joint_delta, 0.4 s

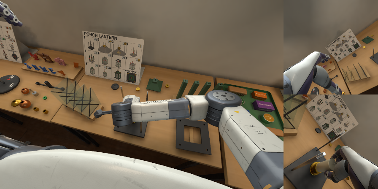R joints 63 -3 -100 103 -157 98 -92, 396 137 888, 7 -14 -99, 97 26 4, 20, tips 15 22 124, 15 69 125, 6 45 63, -10 42 56, -22 42 51. L joints -4 79 58 114 89 -109 15, 358 485 1269, 0 0 -100, -100 0 0, 96, tips 15 12 123, 21 -106 124, 4 -106 125, -13 -107 122, -28 -104 102. Torso joints 752. Base. Head 14 55. Camera 120 17 1452, 56 14 -82, 24 -97 0

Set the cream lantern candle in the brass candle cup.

R496500493494495492503485t501512497i501489497m500500500r500500500l500500500 B500500500
